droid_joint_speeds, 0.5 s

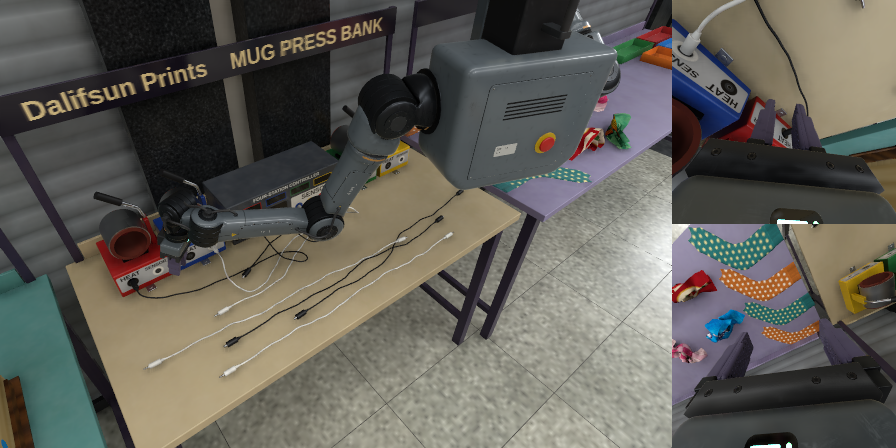R joints 134 -11 121 75 84 47 -144, 541 -374 1302, 0 0 -100, 0 100 0, 94. L joints 10 17 90 89 -44 -95 17, 162 758 904, 11 23 -97, -90 44 0, 26. Torso joints 496. Base. Camera -694 587 1730, 71 -22 -66, -30 -95 0

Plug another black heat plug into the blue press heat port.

[0.00, 0.00, 0.00, 0.00, 0.00, 0.00, 0.00, 0.00, -0.18, -0.27, -0.27, 0.38, 0.33, -0.07, 0.61, 0.75, 0.000, 0.000, 0.000, 0.000]
